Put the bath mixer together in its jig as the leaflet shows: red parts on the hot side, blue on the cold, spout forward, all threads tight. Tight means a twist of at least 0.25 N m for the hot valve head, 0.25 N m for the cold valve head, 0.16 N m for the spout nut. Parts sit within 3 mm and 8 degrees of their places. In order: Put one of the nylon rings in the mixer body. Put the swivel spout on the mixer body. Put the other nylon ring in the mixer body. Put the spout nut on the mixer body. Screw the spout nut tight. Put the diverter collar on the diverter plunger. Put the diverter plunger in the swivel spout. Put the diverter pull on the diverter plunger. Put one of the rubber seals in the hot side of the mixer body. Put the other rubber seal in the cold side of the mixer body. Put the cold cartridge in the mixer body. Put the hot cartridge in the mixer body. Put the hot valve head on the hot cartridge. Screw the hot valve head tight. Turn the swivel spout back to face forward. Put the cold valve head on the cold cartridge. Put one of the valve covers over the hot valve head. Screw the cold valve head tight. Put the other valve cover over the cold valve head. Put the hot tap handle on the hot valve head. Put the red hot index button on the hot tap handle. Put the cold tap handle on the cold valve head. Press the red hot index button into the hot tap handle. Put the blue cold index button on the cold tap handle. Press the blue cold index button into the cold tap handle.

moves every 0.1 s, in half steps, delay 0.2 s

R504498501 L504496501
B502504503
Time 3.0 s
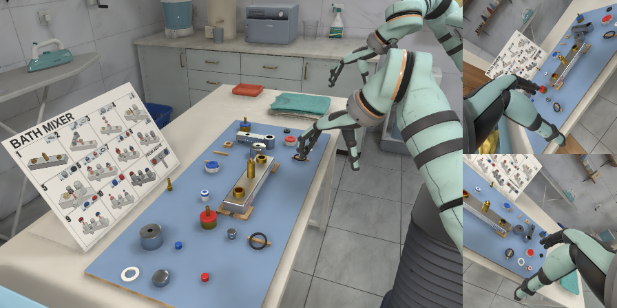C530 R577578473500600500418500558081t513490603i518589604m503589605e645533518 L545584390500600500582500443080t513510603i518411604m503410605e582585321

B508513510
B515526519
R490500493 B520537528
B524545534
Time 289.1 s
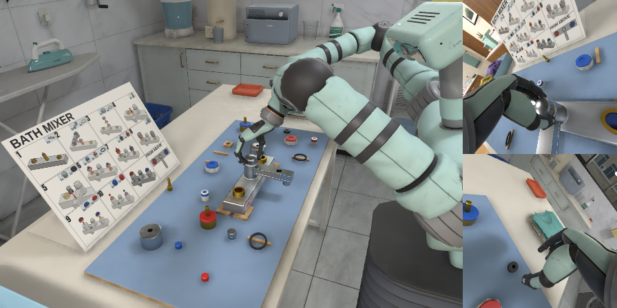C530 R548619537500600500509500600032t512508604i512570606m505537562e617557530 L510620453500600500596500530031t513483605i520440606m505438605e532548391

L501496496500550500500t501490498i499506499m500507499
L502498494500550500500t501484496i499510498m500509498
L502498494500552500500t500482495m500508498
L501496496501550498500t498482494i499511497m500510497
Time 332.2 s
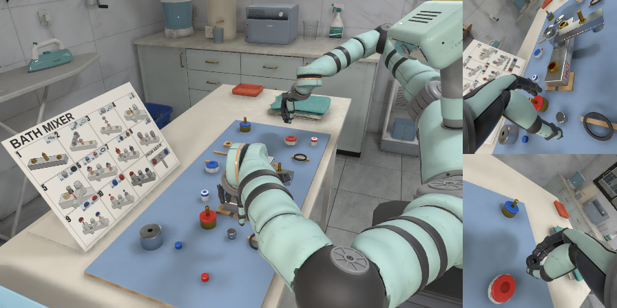C530 R545622523499600501467499595017t513524604i520555605m505554605e619558531 L498624402499600500542501409068t513500604i520422605m506419605e527577310

R487468415500488500500 L501512498t500494500i500506500m500507500
R486466414500486500500 L501512496t500494500i500506500
R486468414499486498500 L501512496t500495500i500506500m500507500
R487472417498486499500 L499512496t500495500i500505500m500510500
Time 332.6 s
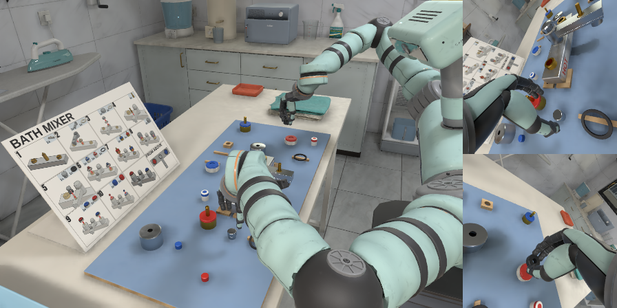C530 R542616507499600501459499591017t513524604i520555605m505554605e613554527 L498628402499600500542501409055t513494604i520428605m506425605e527578310

R488476421500486500500 L499512498t500495500i500505500m500505500
R486484421500486500500 L500512500t500495500i500504500m500505500
R486492421498486499500 L500514500t500496500m500503500
R485496423498486499500 L502514499t500495500i500503500m500504500
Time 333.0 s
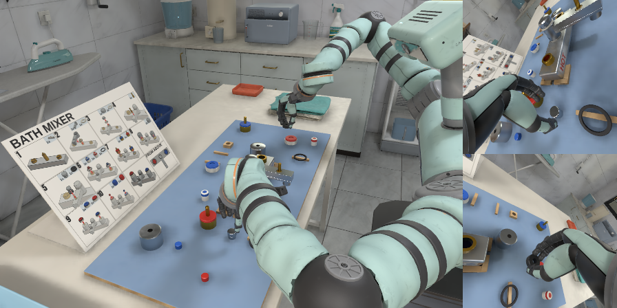C530 R538611486500600501449499586017t513524604i520555605m505554605e600548518 L497631401499600500542501409040t513488604i520435605m506434605e527580310

R487498425498486501500 L504512499t500499500i500501500m500501500
R487498425499486502500 Lt500495500i500503500m500503500
R486496427500488500500 L502498501t500501500i500499500m500499500
R486496427498488499500 Lm500499500
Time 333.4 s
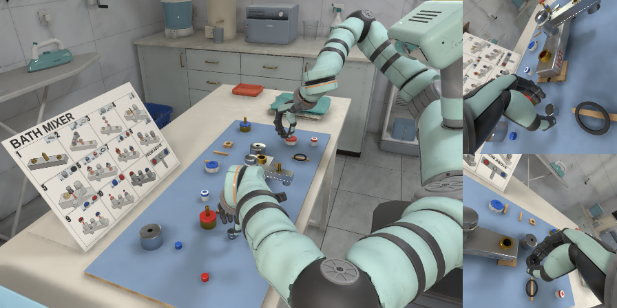C530 R534611469500600501440499580017t513524604i520555605m505554605e589546509 L497635401499600500542501409034t513484604i520438605m506437605e526581310

R486498427498486501500
R488500434499486502500 Lt500501500
R490502443499486502500
R492506456
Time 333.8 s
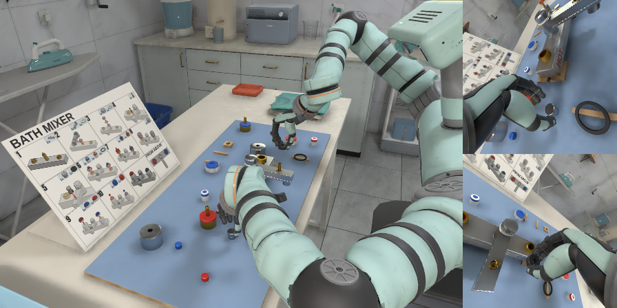C530 R531611454500600501433500574017t513524604i520555605m505554605e582545501 L497635401499600500542501409036t513485604i520437605m506436605e526581310

R494508469
R495510482
R495510490
R499504496
